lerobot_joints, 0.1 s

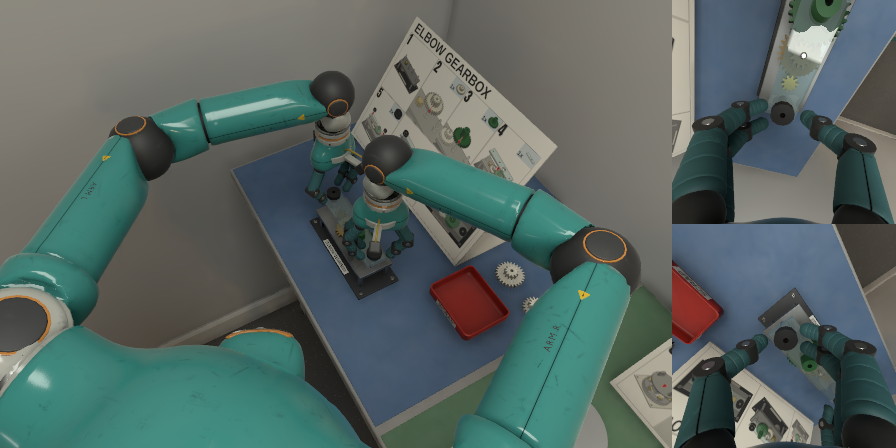R joints 98 40 -79 95 -89 82 151, 464 -33 109, 0 2 -100, -25 97 2, 35, tips 0 -27 145, 12 25 146, -12 26 146. L joints 91 36 -66 70 -97 92 -151, 564 89 110, -1 1 -100, -92 39 1, 35, tips 0 27 145, 12 -26 147, -12 -25 146. Torso joints 463. Base. Camera -32 -160 895, 54 22 -81, 37 -93 -1
{"right_j1.pos": 98.0, "right_j2.pos": 40.0, "right_j3.pos": -79.0, "right_j4.pos": 94.7, "right_j5.pos": -88.9, "right_j6.pos": 82.3, "right_j7.pos": 150.8, "right_grip.pos": 28, "right_thumb_x.pos": 0.0, "right_thumb_y.pos": -26.8, "right_thumb_z.pos": 145.3, "right_index_x.pos": 11.5, "right_index_y.pos": 25.2, "right_index_z.pos": 146.0, "right_middle_x.pos": -11.5, "right_middle_y.pos": 25.8, "right_middle_z.pos": 146.3, "left_j1.pos": 91.0, "left_j2.pos": 35.9, "left_j3.pos": -65.8, "left_j4.pos": 70.5, "left_j5.pos": -97.3, "left_j6.pos": 92.3, "left_j7.pos": -150.7, "left_grip.pos": 28, "left_thumb_x.pos": 0.0, "left_thumb_y.pos": 26.9, "left_thumb_z.pos": 145.0, "left_index_x.pos": 11.5, "left_index_y.pos": -25.5, "left_index_z.pos": 146.5, "left_middle_x.pos": -11.5, "left_middle_y.pos": -25.2, "left_middle_z.pos": 146.0, "t1.pos": 463.5, "forward.pos": 0.0, "left.pos": 0.0, "turn_left.pos": 0.0}

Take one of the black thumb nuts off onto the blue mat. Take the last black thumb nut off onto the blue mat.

{"right_j1.pos": 98.0, "right_j2.pos": 39.9, "right_j3.pos": -79.0, "right_j4.pos": 94.7, "right_j5.pos": -89.0, "right_j6.pos": 82.3, "right_j7.pos": 153.4, "right_grip.pos": 28, "right_thumb_x.pos": 0.0, "right_thumb_y.pos": -26.4, "right_thumb_z.pos": 145.2, "right_index_x.pos": 11.5, "right_index_y.pos": 24.8, "right_index_z.pos": 145.9, "right_middle_x.pos": -11.5, "right_middle_y.pos": 26.0, "right_middle_z.pos": 146.2, "left_j1.pos": 91.0, "left_j2.pos": 35.9, "left_j3.pos": -65.9, "left_j4.pos": 70.5, "left_j5.pos": -97.3, "left_j6.pos": 92.2, "left_j7.pos": -152.7, "left_grip.pos": 28, "left_thumb_x.pos": 0.0, "left_thumb_y.pos": 27.0, "left_thumb_z.pos": 145.0, "left_index_x.pos": 11.5, "left_index_y.pos": -25.6, "left_index_z.pos": 146.4, "left_middle_x.pos": -11.5, "left_middle_y.pos": -24.7, "left_middle_z.pos": 145.9, "t1.pos": 463.5, "forward.pos": 0.0, "left.pos": 0.0, "turn_left.pos": 0.0}
